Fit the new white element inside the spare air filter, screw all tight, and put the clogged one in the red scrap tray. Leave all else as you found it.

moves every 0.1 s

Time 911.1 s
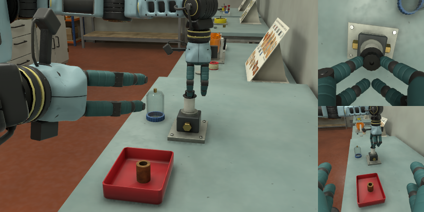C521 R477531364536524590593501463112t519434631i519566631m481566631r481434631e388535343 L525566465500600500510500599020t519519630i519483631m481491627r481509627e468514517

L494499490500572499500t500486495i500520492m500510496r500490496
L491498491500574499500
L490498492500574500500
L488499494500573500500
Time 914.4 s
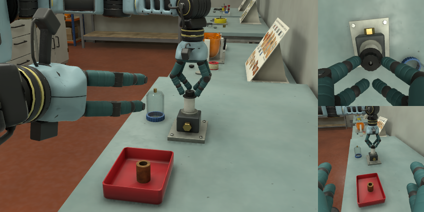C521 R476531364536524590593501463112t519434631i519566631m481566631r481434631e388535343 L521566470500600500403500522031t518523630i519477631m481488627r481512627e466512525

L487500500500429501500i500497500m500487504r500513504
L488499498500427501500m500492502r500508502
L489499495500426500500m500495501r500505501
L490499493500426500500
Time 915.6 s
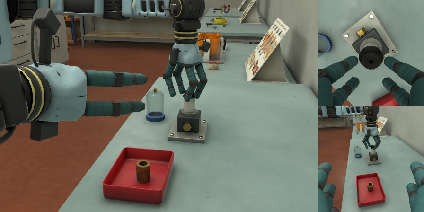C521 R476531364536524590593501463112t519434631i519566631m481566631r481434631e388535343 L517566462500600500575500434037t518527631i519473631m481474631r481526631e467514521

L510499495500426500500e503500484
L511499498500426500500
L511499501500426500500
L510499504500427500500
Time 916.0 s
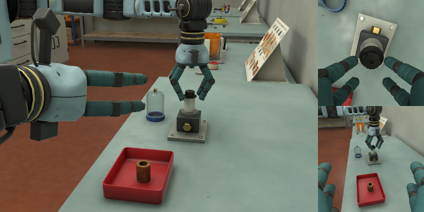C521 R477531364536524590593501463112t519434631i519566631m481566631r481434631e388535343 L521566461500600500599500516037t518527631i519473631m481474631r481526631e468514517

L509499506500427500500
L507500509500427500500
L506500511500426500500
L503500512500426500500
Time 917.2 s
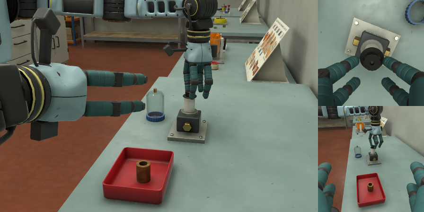C521 R477531364536524590593501463112t519434631i519566631m481566631r481434631e388535343 L525566466500600500487500599027t518521631i519478631m481478631r481522631e467515518

Lt500488500i500512500m500512500r500488500
L499499500500505500500t500498498i500504498m500503498r500497498
L499500496500525500500t500488494i500520490m500515492r500485492
L499500493500547499500t501479488i500533480m500527483r500473483
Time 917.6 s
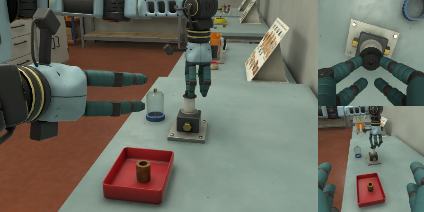C521 R476531364536524590593501463112t519434631i519566631m481566631r481434631e388535343 L525566466500600500495500600021t518518631i519482631m481487629r481513629e468515517

L497499490500564499500t500476487i500537477m500530481r500470481
L494499490500571499500t500476487m500522485r500478485
L492499491500573500500t500473487i500539476m500524485r500476485
L490499493500574500500
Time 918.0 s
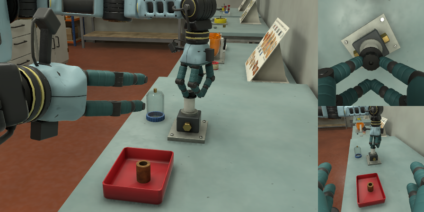C521 R477531364536524590593501463112t519434631i519566631m481566631r481434631e388535343 L524566463500600499569500573019t519517630i519483630m481495625r481505625e468514516

L488499495501574500500
L487499497500574500500
L487499500500573500500
L487499503500573500500
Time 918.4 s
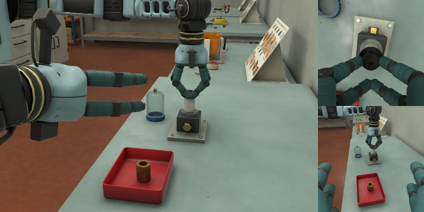C521 R477531364536524590593501463112t519434631i519566631m481566631r481434631e388535343 L520566461500600500598500482019t519517630i519483630m481495626r481505626e467514518

L488499505500573500500
L489499508500573500500
L491499510500574500500
L493499511500574500500
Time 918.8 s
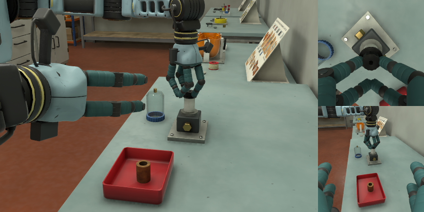C521 R477531364536524590593501463112t519434631i519566631m481566631r481434631e388535343 L516566464500600500548500412019t519517630i519483630m481495626r481505626e467514522

L495499512500573500500
L498499512500570500500
L499499510500556500500
L500499507500541499500
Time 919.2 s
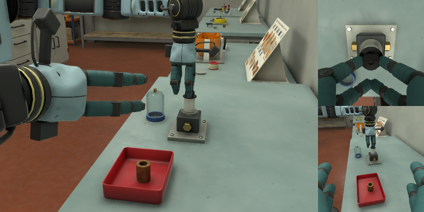C521 R477531364536524590593501463112t519434631i519566631m481566631r481434631e388535343 L516566467500600500473500404019t519517630i519483630m481495626r481505626e466514526

L500499505500529500500i501539475m500524483r500476483
L500499504500524500500
L501499504500523500500
L501499504500523500500
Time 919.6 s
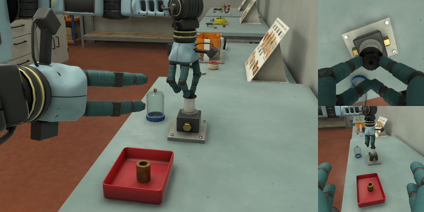C521 R477531364536524590593501463112t519434631i519566631m481566631r481434631e388535343 L516566468500600500448500415019t519517630i519482630m481495626r481505626e465514526

L501499504500523500500e501497498
L501499504500523500500t499474487i501539475e501497498
L502499503500523499500i501539475e501498498
L502499503500523499500i501539475
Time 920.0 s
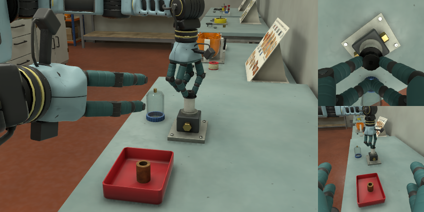C521 R477531364536524590593501463112t519434631i519566631m481566631r481434631e388535343 L517566470500600500424500435019t518517630i519483630m481495626r481505626e465513527

L502499503500522500500i501539475
L502499503500522500500i501539475
L502499503500523500500i502539475
L502499503500523500500i502539475
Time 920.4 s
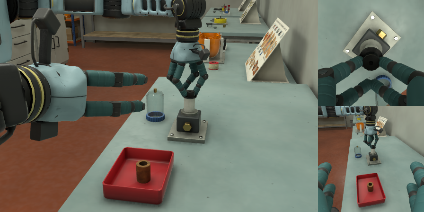C521 R477531364536524590593501463112t519434631i519566631m481566631r481434631e388535343 L518566470500600500409500458019t518517630i519483630m481495626r481505626e465513527

L502499502500523500500i502539475
L502499502500523500500i502539474
L502499502500523499500i502539474
L502499502500523500500i502539474
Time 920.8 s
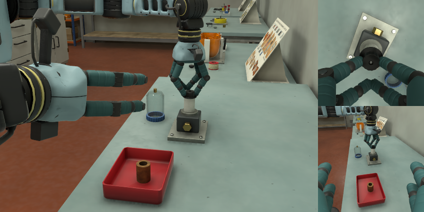C521 R477531364536524590593501463112t519434631i519566631m481566631r481434631e388535343 L520566471500600500401500485019t518517630i519482630m481495626r481505626e466513526

L503499501500523500500i502539474
L503499501500523500500i502539474
L503499500500524499500i502539474
L502499500500522499500i502539474
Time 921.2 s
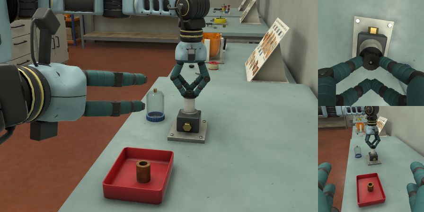C521 R476531364536524590593501463112t519434631i519566631m481566631r481434631e388535343 L521566471500600500401500512019t519517630i519482630m481495626r481505626e466513525

L501499500500516500500i502539474
Li502539474
Li502540474
Li502539474
Li502539474
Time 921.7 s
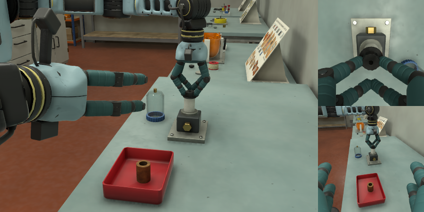C521 R477531364536524590593501463112t519434631i519566631m481566631r481434631e388535343 L521566471500600500402500522019t519517630i519482630m481495626r481505626e466513524

Lt500480491i502532483m500519488r500481488
Lt500493498i501512496m500507497r500493497
L499499501500500500500t500501500i500499500m500499500r500501500
Lt500503500i500497500m500497500r500503500
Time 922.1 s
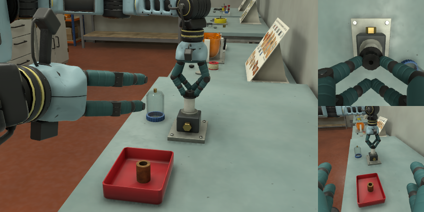C521 R476531364536524590593501463112t519434631i519566631m481566631r481434631e388535343 L521566471500600500402500522022t519519630i519481631m481494627r481507627e466513524

L499498501500499500500t500505500i500495500m500495500r500505500
L499494501500497500500t500518500i500483500m500478503r500522503
L498488501500492500500t500524500i500477500m500469504r500531504
L494482504500480500500t500517500i500482500m500472503r500528503
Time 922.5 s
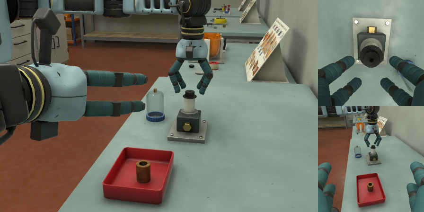C521 R477531364536524590593501463112t519434631i519566631m481566631r481434631e388535343 L521564471500600500402500518050t519534631i519468631m481478630r481523630e466512525

L490478507500466500500m500481501r500518501
L484480512500452500500
L480485516500443500500r500505500
L476492519500437500500e490496526
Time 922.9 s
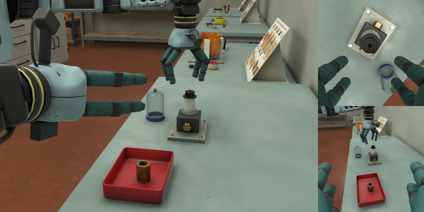C521 R476531364535524590593501463112t519434631i519566631m481566631r481434631e388535343 L516557475500600500408500460067t519542631i519458631m481459631r481541631e464510530

L475497520500435500500
L474501520499435500500
L474503520499435501500
L474506520499435501500
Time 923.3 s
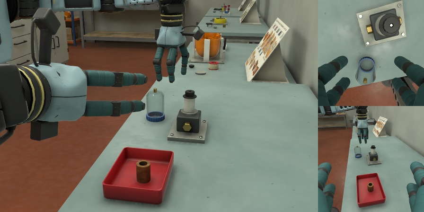C521 R476531364535524590593501463112t519434631i519566631m481566631r481434631e388535343 L508558482501600499464500407067t519542631i519458631m481459631r481542631e459510540

L475508520500435501500
L476510519500435501500
L477512518500435501500
L480515515500439501500
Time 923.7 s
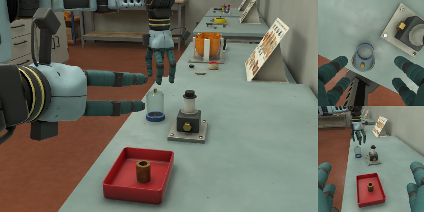C521 R476531364535524590593501463112t519434631i519566631m481566631r481434631e388535343 L500562488501600500540499408067t519542631i519458631m481459631r481542631e454511549

L484517512500446501500
L490516507500460501500
L495513504500474501500
L498508502
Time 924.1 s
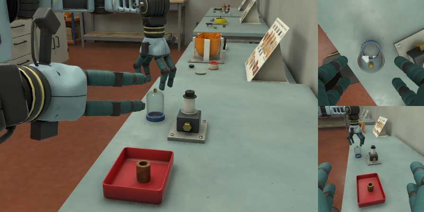C521 R477531364536524590593501463112t519434631i519566631m481566631r481434631e388535343 L497567491500600500577500436067t519542631i519458631m481459631r481542631e450512552

L498503501500495500500
hold
L498499500
hold
hold
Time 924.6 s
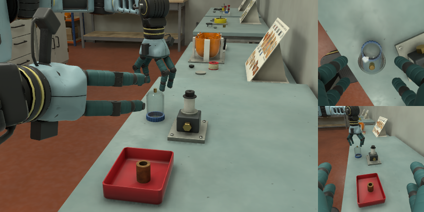C521 R477531364536524590593501463112t519434631i519566631m481566631r481434631e388535343 L496567491500600500578500438067t519542631i519458631m481459631r481542631e450513553

hold
L500500500
L500500499
hold
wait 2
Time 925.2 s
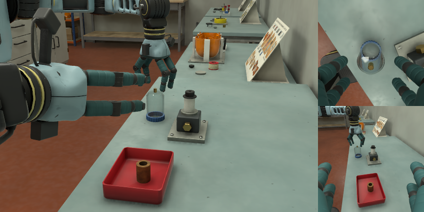C521 R477531364536524590593501463112t519434631i519566631m481566631r481434631e388535343 L497568491500600500578500438067t519542631i519458631m481459631r481542631e451513552

L499507501
L499516501e501501499
L499529501e501503499
L500536501
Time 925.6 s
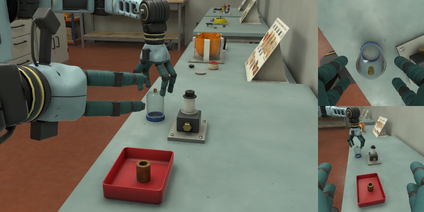C521 R476531364536524590593501463112t519434631i519566631m481566631r481434631e388535343 L497573491500600500578500438067t519542631i519458631m481459631r481542631e451513552

L499535501
L499528500
L499516500
hold
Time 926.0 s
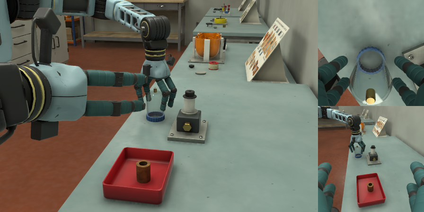C521 R477531364536524590593501463112t519434631i519566631m481566631r481434631e388535343 L497583491500600500578500438067t519542631i519458631m481459631r481542631e451515551

hold
hold
L499500500t499493500i500506500m500507500r500493500
L499500500500499500500t499487500i500512500m500513500r500487500
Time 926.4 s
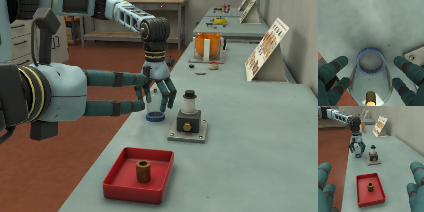C521 R476531364536524590593501463112t519434631i519566631m481566631r481434631e388535343 L497584491500600500578500438066t519540631i519459631m481460631r481541631e451516552

Li500512500
Lt500488500i500512500m500512500r500488500
Lt500490500i500512500m500511500r500488500
L499498500500499500500t500497500i500505499m500505499r500495499
